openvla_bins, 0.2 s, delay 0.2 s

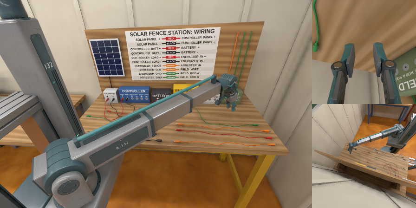R 487 23 982, 38 67 63, -43 -47 77, 28. Base. Camera 673, -5 -84 -54

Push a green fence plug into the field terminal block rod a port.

153 137 115 131 152 143 73 128 128 128
